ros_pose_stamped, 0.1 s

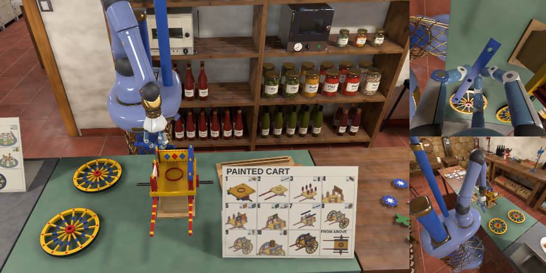R 339 134 137, 0 2 -100, 98 -21 0, 16, tips 0 -22 147, 12 8 144, -10 7 145. Base. Camera 1360 317 937, -80 1 -60, 2 100 -2
pose: {position: {x: 0.3393, y: 0.1345, z: 0.1368}, orientation: {x: -0.779, y: -0.627, z: -0.005, w: 0.007}}
gripper: {position: 0.0160}
thumb: {thumb_x: 0.0000, thumb_y: -0.0215, thumb_z: 0.1469}
index: {index_x: 0.0116, index_y: 0.0077, index_z: 0.1444}
middle: {middle_x: -0.0102, middle_y: 0.0073, middle_z: 0.1446}
base: {forward: 0.0000, left: 0.0000, turn_left: 0.000}

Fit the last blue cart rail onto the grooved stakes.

pose: {position: {x: 0.3506, y: 0.1284, z: 0.1786}, orientation: {x: -0.828, y: -0.560, z: -0.003, w: 0.014}}
gripper: {position: 0.0009}
thumb: {thumb_x: 0.0000, thumb_y: -0.0103, thumb_z: 0.1419}
index: {index_x: 0.0137, index_y: 0.0021, index_z: 0.1440}
middle: {middle_x: -0.0106, middle_y: 0.0002, middle_z: 0.1429}
base: {forward: 0.0000, left: -0.0001, turn_left: 0.000}
